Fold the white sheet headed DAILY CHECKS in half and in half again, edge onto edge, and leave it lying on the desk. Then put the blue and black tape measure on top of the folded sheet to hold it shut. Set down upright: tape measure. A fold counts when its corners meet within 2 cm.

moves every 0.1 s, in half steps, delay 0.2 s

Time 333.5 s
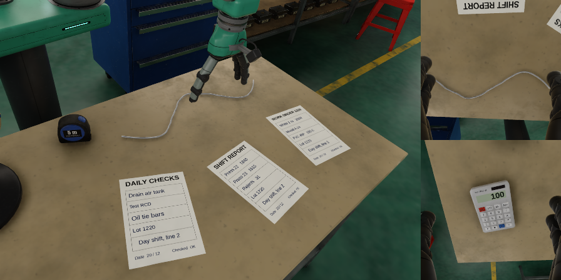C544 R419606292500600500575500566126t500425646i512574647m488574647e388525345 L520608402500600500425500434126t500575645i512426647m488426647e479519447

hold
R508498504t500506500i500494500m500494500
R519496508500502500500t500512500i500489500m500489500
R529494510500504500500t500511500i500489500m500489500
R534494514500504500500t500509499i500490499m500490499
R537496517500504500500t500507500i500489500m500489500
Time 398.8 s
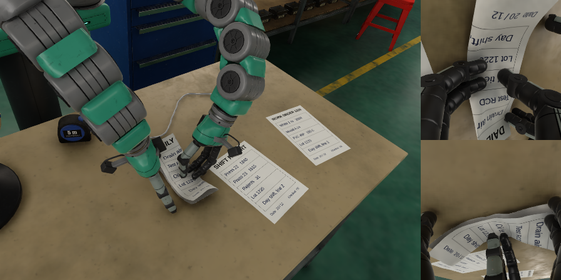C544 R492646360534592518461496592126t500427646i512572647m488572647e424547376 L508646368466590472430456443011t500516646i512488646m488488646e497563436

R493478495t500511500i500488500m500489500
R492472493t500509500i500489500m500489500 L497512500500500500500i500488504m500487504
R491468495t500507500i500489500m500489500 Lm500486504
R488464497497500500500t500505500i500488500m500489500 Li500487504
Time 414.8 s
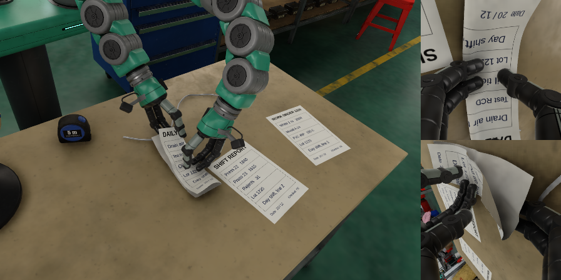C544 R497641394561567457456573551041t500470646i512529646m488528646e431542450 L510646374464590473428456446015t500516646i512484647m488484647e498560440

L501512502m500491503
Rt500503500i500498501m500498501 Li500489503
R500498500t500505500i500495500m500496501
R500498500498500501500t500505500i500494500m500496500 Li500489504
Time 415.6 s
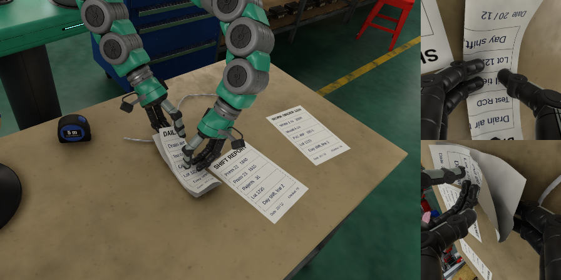C544 R497641393560567456455574551030t500476646i512523647m488523647e431542450 L510646374464590474428456446014t500516646i512485646m488485646e499561440

R499498498t500505500i500494500m500494500
R497498500497502502500t500505500i500494500m500494500
R498498501t500505500i500494500m500494500
R500498500497500500500t500505500i500494500m500494500
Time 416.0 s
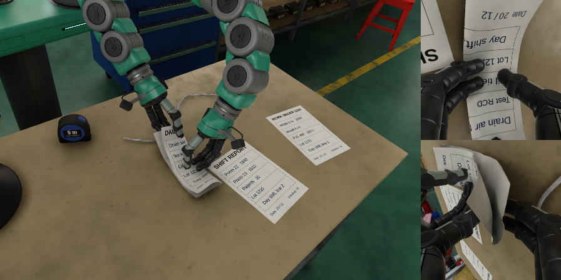C544 R497640393559566454455575549017t500482646i512516647m488516647e430544453 L510646374465590474428456446014t500516646i512485646m488485646e498561440

Rt500505500i500493500m500494500
Rt500505500i500493500m500494500 Lm500491504
Rt500505500i500493499m500494500
Rt500505500i500493499m500494500
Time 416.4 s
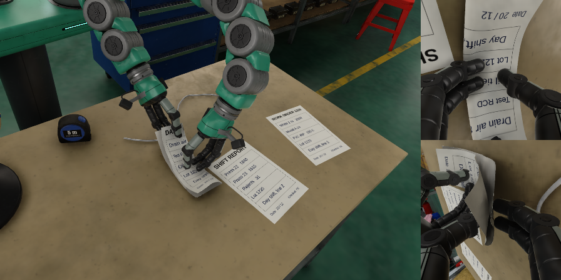C544 R497640393559566452455575548005t500487646i512510647m488511647e430545456 L510646374465590474428456446014t500516646i512485646m488485646e498561440

Rt500505500m500494500
Rt500506499i500495499m500494499
Rt500503499i500497499m500497499
Rt500507497i500494497m500494497 Lm500490503
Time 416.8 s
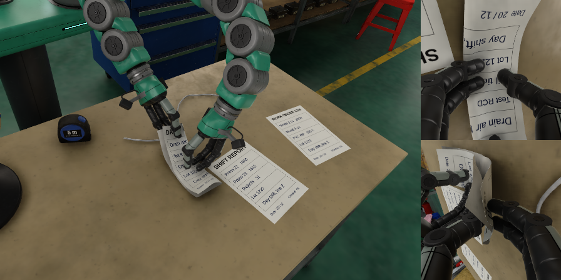C544 R497640393559565452455575548000t500491647i512504648m488505648e430545456 L510646374464590474428456446014t500516646i512485647m488485647e499561440

Rt500511495i500490496m500491496
R502498499501502502500t500514494i500488495m500489495
R502494496501504504500
R503492495502504506500m500489495
R504494492503506508500
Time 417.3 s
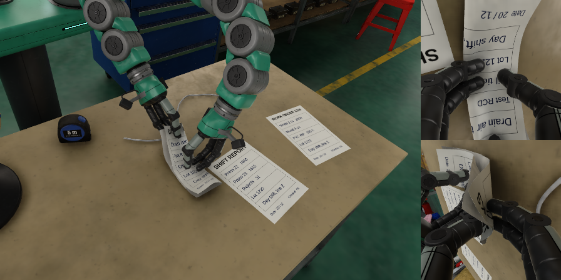C544 R497640393559566452455575548000t500492646i512503648m488504648e430544456 L510646374464590474428456446014t500516646i512485647m488485647e499561440

R507490492503506508500
R507490492502506509500
R508490491503506508500
R507492489505506509500
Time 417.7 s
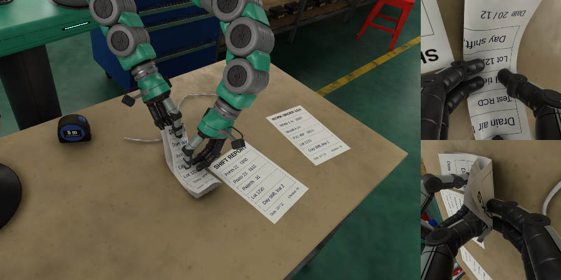C544 R497638392554569451454572551000t500493647i512503648m488504648e429544456 L510646374464590474428456446014t500516646i512485647m488485647e499561440

R508490491506506508500 Lm500490502
R508490488506504508500
R508492488506504508500e509482470
R507492489505504506500
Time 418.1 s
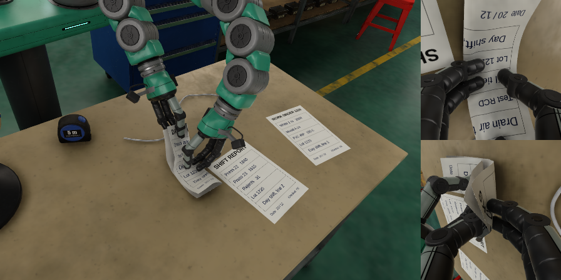C544 R499636390546574451452567556000t500493647i512503648m488504648e429544454 L510646374465590474428456446014t500516646i512485647m488485647e498561440

R504494492505504503500
R507494492505502503500
R503496495502502503500m500489495 Lm500490503
hold
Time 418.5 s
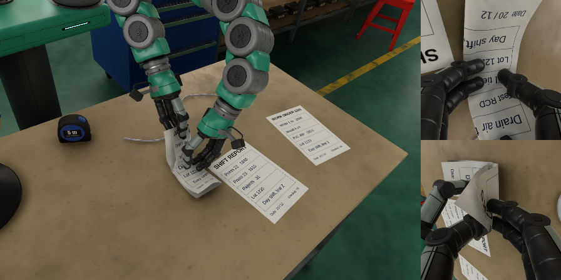C544 R500634388541578453451563560000t500493647i512503648m488504648e430541449 L510646374465590473428456446014t500516646i512485647m488485646e498561440

hold
hold
hold
L498506501
L500498503
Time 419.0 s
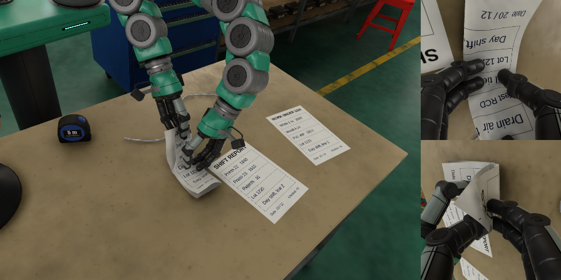C544 R500634387540579453450561561000t500493647i512503648m488504648e431540447 L510646374465590473428456446014t500516646i512485647m488485646e498561440

L504490505
L505482506m500493502
L506478508i500495501m500497501
L506476508502498499500i500504499m500506498
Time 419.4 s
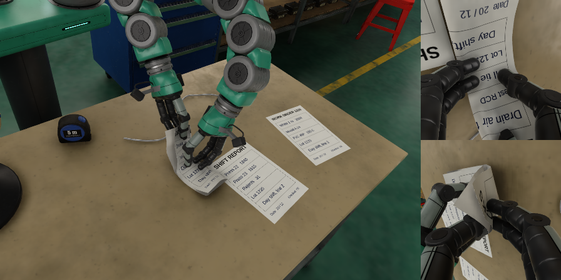C544 R500634387540579453450561561000t500493647i512503648m488504648e431540447 L510644375464590474428456446022t500516646i512477649m488478649e498560440

L509474511502496499500i500509497m500508497
R500498500 L510472513502494499500i500509497m500508498
R499490498503502500500 L514474517503494498500i500506498m500504499
R498482497507506502500 L515478519503494498500
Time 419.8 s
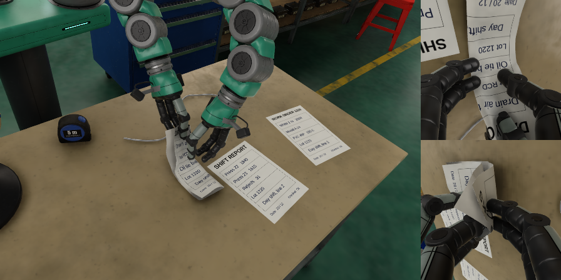C544 R500634387540579453450561561000t500493647i512503648m488504648e431540448 L512639377466590473429456445018t500516646i512481648m488482647e498555441

R495476494510508503500 L516480520503494498500
R495472491510508503500 L517480522503496498500
R493472491511510504500 L517480522503496498500
R493470491511512504500 L519482523503496498500
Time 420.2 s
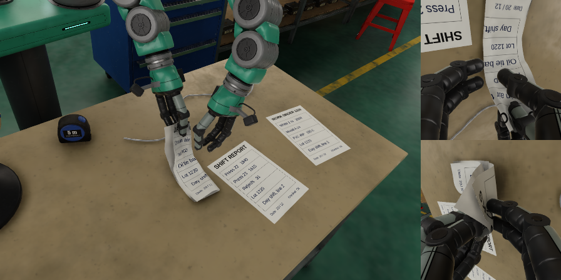C544 R500630387537582456452558566000t500493647i512503648m488504648e431536445 L515634381469591474431459440015t500516646i512484647m488484647e498549444

R495468491511512504500 L517484522502496499500
R494470492514512504500 L518488519502496499500
R495472491514512504500 L517492518502496499500
R491476489514514504500 L512496516502496499500
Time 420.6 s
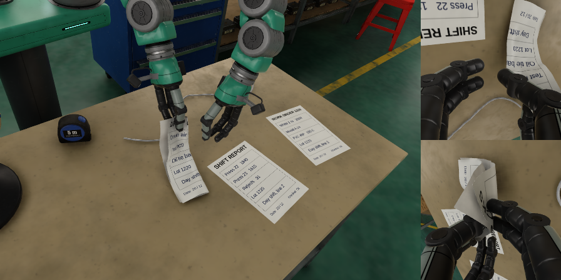C544 R498625385532586459456552574000t500493647i512503648m488504648e430530440 L519631386470592474432461438015t500516646i512484647m488484647e499545447

R494478492512516503500 L507498509502498499500
R493482495511518501500
R494484492509520498500
R491486492509522498500
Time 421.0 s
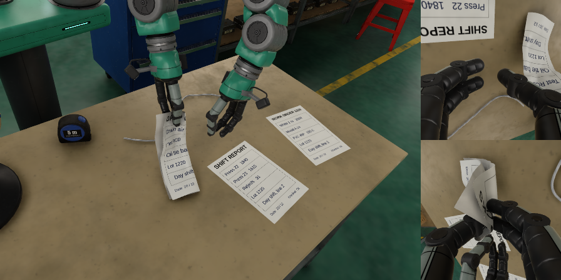C544 R496619383525590465464542583000t500493647i512503648m488504648e430525434 L521629389472593474433462436015t500516646i512484647m488484647e500543450

R491486492510524500500
R493486491512524498500
R494486492512524498500
R495486494512524498500
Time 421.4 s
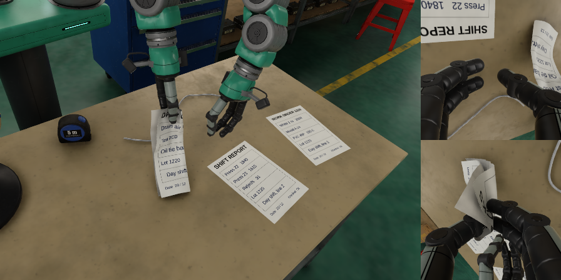C544 R495616382521592467477538590000t500493647i512503648m488504648e429523431 L521629389472593474433462436015t500516646i512484647m488484647e500544449

R495486494510524500500
R493488491510526500500
R494488492512526498500
R494488492512526498500
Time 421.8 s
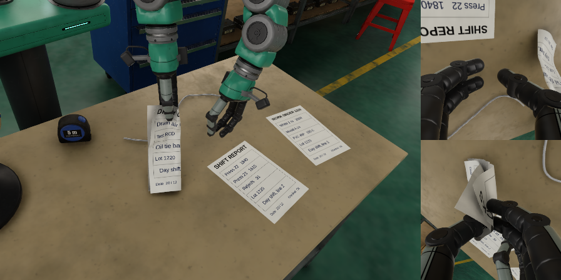C544 R493612380515595471497530595000t500493647i512503648m488504647e429521426 L521629389472593474433462436015t500516646i512484647m488484647e500544449

R491490492512528498500
R491490492512528498500
R492490493512528498500
R492490493512528498500
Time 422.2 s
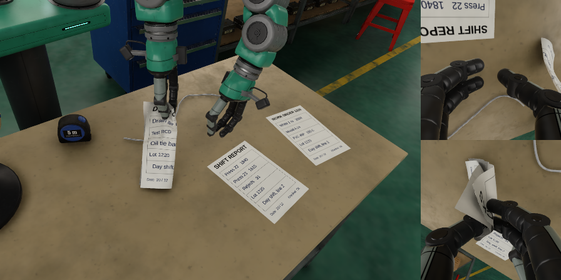C544 R491610379512597477517521596000t500493647i512503648m488504647e429520420 L521629389472593474433462436015t500516646i512484647m488484647e500544449

R491490492512528498500
R494490492512528498500
R492492493512530498500
R491494495513530497500
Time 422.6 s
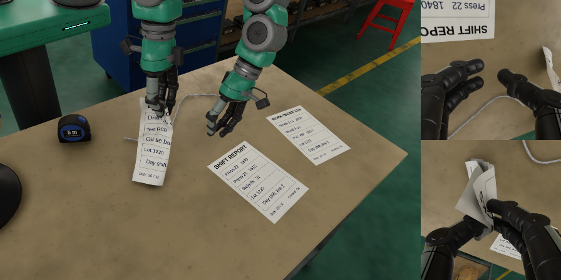C544 R489608377509598482534514593000t500493647i512503648m488503647e429519415 L521629389472593474433462436015t500516646i512484647m488484647e500544449

R489496493510530497500
R491496495506530495500
R491494495503530495500
R491494495503532495500
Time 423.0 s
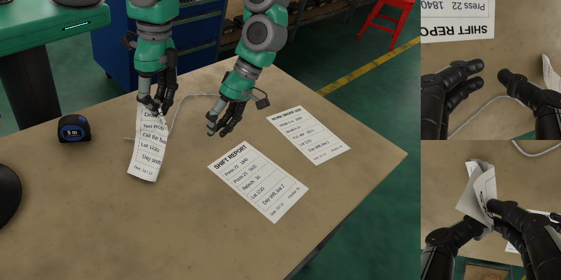C544 R487607376508599489557505582000t500493647i512503648m488503647e428517410 L521629389472593474433462436015t500516646i512484647m488484647e500544449

R489494493503532495500
R488494494504530492500
R488496494504530492500
R489496496503532495500t500513493
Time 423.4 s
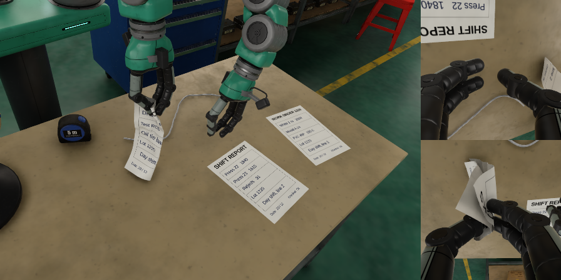C544 R486606375509599489572501569000t500493646i512503648m488503647e426515410 L521629389472593474433462436015t500516646i512484647m488484647e500544449

R491496495503532495500
R491496495503530495500
R489498496503530495500
R489498496503530495500
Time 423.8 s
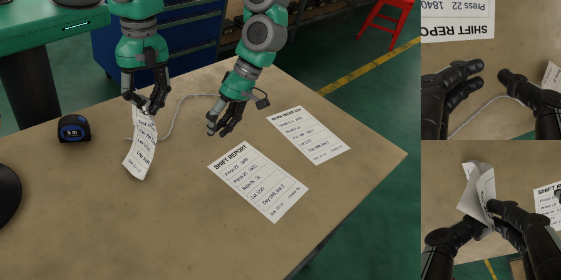C544 R483604373513599489588494548000t500492646i512503648m488503647e423512411 L521629389472593474433462436015t500516646i512484647m488484647e500544449

R489498496503530495500
R492496496502528493500
R493496495502528493500
R495496497503528495500
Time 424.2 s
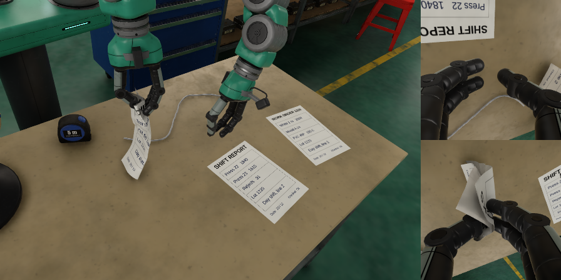C544 R481604373514598489596489527000t500492646i512503648m488503647e421511411 L521629389472593474433462436015t500516646i512484647m488484647e500544449

R493498498503528495500
R493500498502528493500
R493502498503526490500
R492502496503526490500
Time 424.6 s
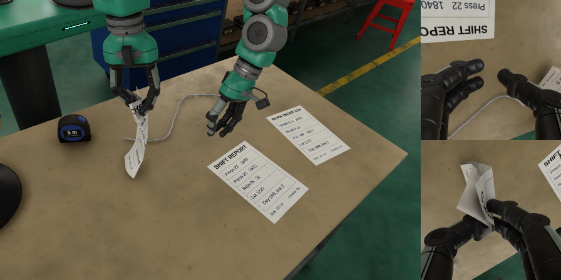C544 R479603372517598488598484507000t500492646i512503648m488503647e420509412 L521629389472593474433462436015t500516646i512484647m488484647e500544449

R493500498503524490500
R493500498501524492500
R493502498502524493500
R493500498502522493500
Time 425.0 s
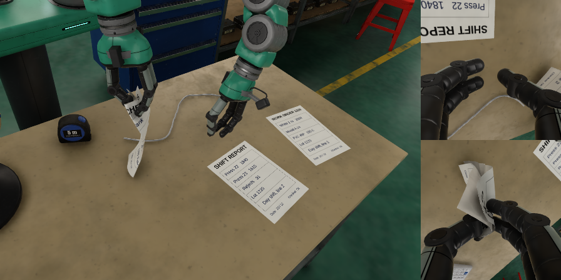C544 R478604371521597486597478490000t500492646i512503648m488503647e417508414 L521629389472593474433462436015t500516646i512484647m488484647e500544449

R496500498501520492500
R496500498501520492500
R496500498502520493500
R496500498502520493500
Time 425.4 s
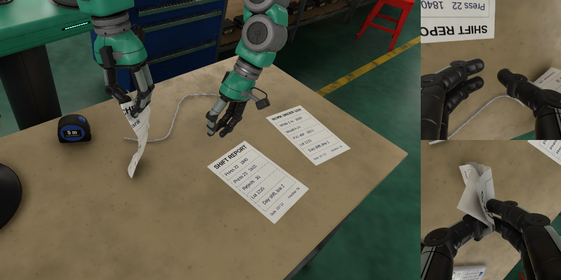C544 R477604371524596484592472472000t500492646i512503648m488503647e416507416 L521629389472593474433462436015t500516646i512484647m488484647e500544449

R494502499502518493500
R496502501502518493500
R497502500501516494500
R497502500501516494500
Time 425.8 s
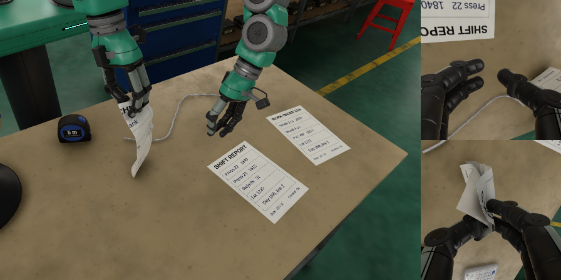C544 R476604370527595482585468459000t500492646i512503648m488503647e415507418 L521629389472593474433462436015t500516646i512484647m488484647e500544449

R497502500501514494500
R499502498501512494500
R499500498502512496500
R499500498500510497500
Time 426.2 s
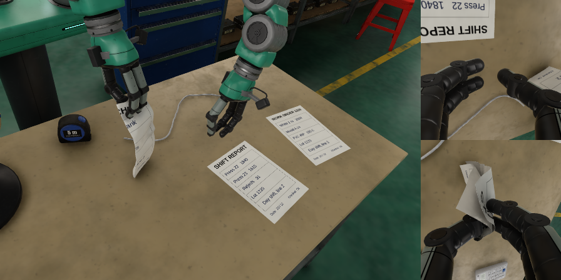C544 R475604370529593479579465450000t500492646i512503648m488503647e414507420 L521629389472593474433462436015t500516646i512484647m488484647e500544449

R499500498499506498500
hold
hold
hold
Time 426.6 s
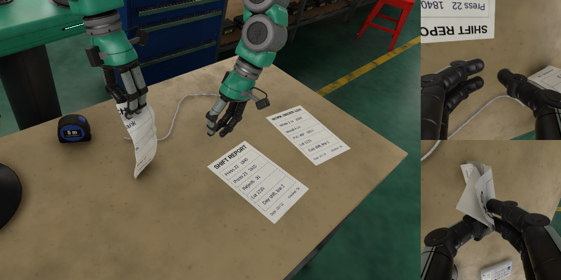C544 R475604370530593478575463445000t500492646i512503648m488503647e414507422 L521629389472593474433462436015t500516646i512484647m488484647e500544449

hold
hold
hold
hold
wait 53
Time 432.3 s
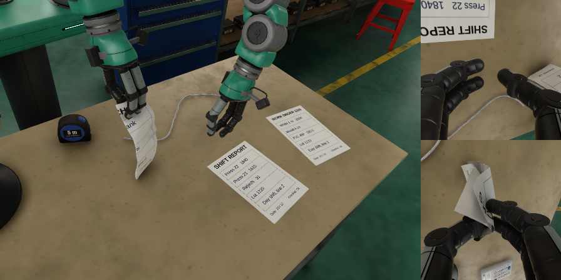C544 R475604370529593478575463445000t500492646i512502647m488503647e414507422 L521629389472593474433462436015t500516646i512484647m488484647e500544449

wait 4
R501500502
R502500509502500499500
R502498516
R502498519
R503498520
R502500516499500498500
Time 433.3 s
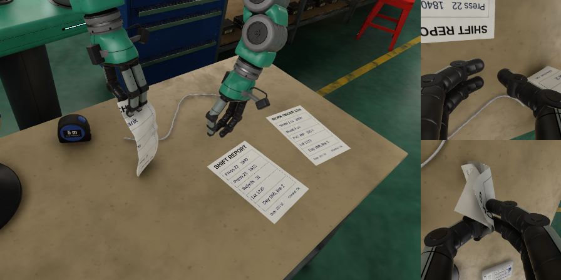C544 R475604372530593478575463445000t500492646i512502647m488503647e414507423 L521629389472593474433462436015t500516646i512484647m488484647e500544449

R502500509498500497500
R501502504496502495500
R501504504495500494500
R502508503494500492500
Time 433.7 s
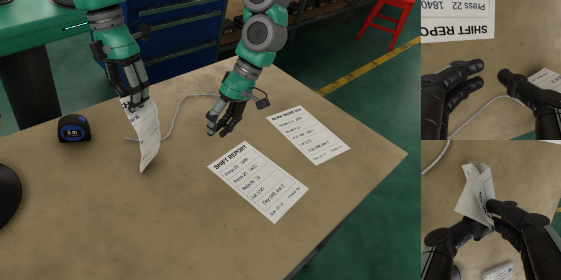C544 R476604374531592477574462445000t500492646i512502647m488503647e413506426 L521629389472593474433462436015t500516646i512484647m488484647e500544449

R501510502494500492500
R501514502493500491500
R500514500493500491500
R501516502493500491500
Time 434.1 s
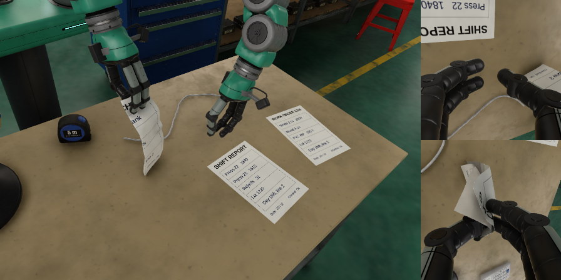C544 R476606375537589473571455447000t500492646i512502647m488503647e412507428 L521629389472593474433462436015t500516646i512484647m488484647e500544449

R500516500493502491500
R500516500491502489500
R501512502491500489500
R501512502491500489500
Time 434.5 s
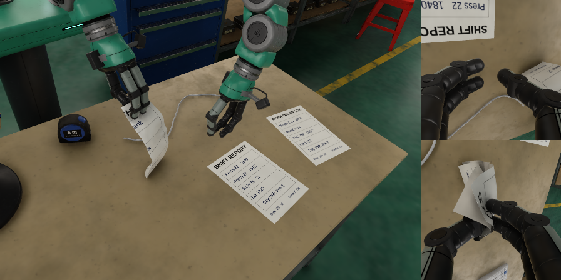C544 R476609375543585469568447449000t500492646i512502647m488503647e411508428 L521629389472593474433462436015t500516646i512484647m488484647e500544449

R500512500491500489500
R502512499491500489500
R502510499491500489500
R500512497491500489500
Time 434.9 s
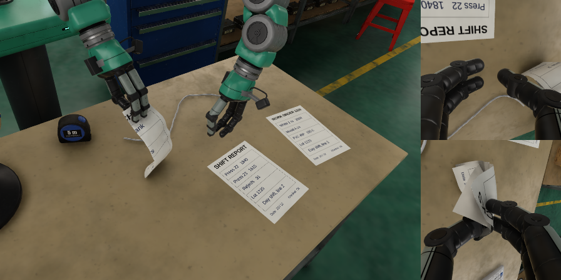C544 R477611375549579464563439452000t500492646i512502647m488503647e409509425 L521629389472593474433462436015t500516646i512484647m488484647e500544449

R502514499491502489500
R503516500491502489500e492520471
R503516500491500489500e490522465
R502518499491500489500
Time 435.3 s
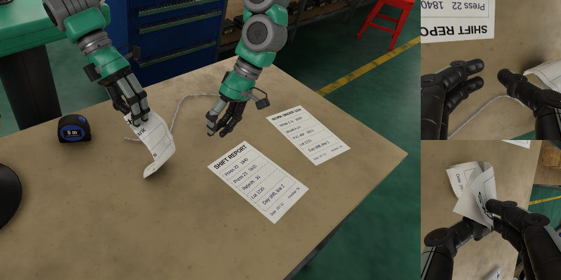C544 R477614374555573460558432456000t500492646i512502647m488503647e407511421 L521629389472593474433462436015t500516646i512484647m488484647e500544449

R503520498491500489500
R506522498491500489500
R506522498491500489500
R505522496491500489500
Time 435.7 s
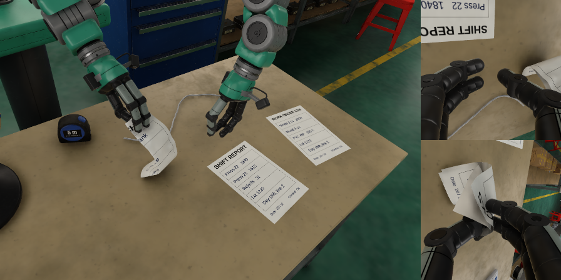C544 R478618374561565455552424461000t500492646i512502647m488503647e406517413 L521629389472593474433462436015t500516646i512484647m488484647e500544449

R503524498493500491500
R503524500494500492500
R504522499495500494500
R506524498498500494500
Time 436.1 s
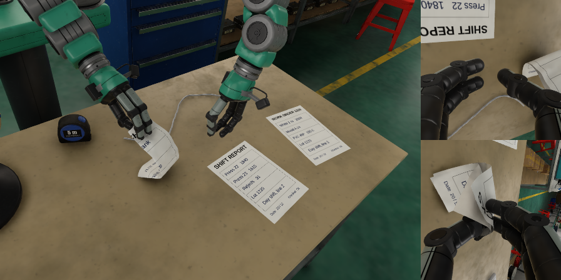C544 R479623373566558452546418465000t500492646i512502647m488503647e406524408 L521629389472593474433462436015t500516646i512484647m488484647e500544449

R505524493
R503524495498502497500
R503524498496500498500
R504522499498500497500
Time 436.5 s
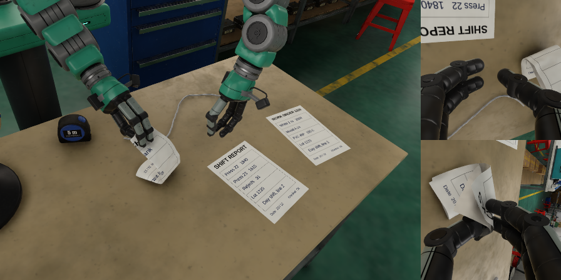C544 R481628372568554450543416467000t500492646i512502647m488503647e408531404 L521629389472593474433462436015t500516646i512484647m488484647e500544449

R503520498
R503516498499500498500
R503514498499500498500
hold
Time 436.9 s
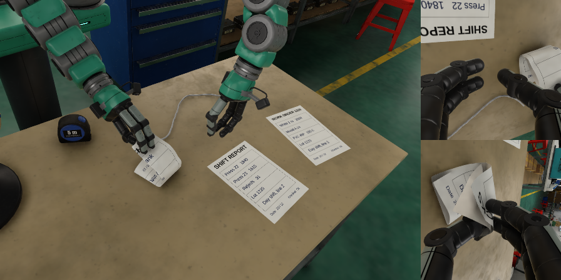C544 R481632372568553450542415468000t500492646i512502647m488503647e410536403 L521629389472593474433462436015t500516646i512484647m488484647e500544449

hold
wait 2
R502502499 L498500497t500506500i500495500m500495500
R503504495500498500500 L496500495502498499500t500510500i500491500m500491500
R504506492 L494502492503496498500
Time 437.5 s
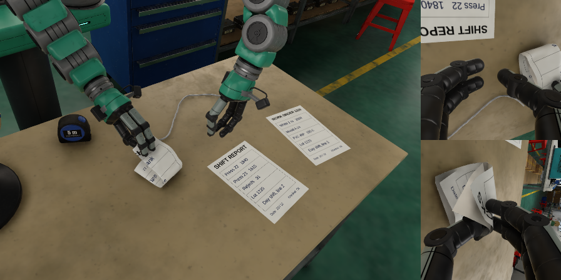C544 R482634372569552449541415468000t500492646i512502647m488503647e411538402 L521629389472593474433462436015t500516646i512484647m488484647e500544449

R504508492500498500500 L493502491502496496500
R504510492 L493502488503496495500
R504512492500496500500 L493502488503496495500
R504512492 L490502487505496496500
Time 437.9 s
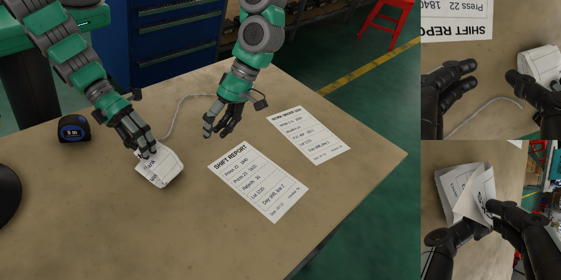C544 R483635370569552450542414469000t500492646i512502647m488503647e412540400 L520630387474593475434464434032t500526646i512476647m488476647e498543448

R504512492 L490500487505494496500
R503514495 L490502485503494495500
R503514495501498502500 L490502485503494495500
R503514495 L490502487505496496500
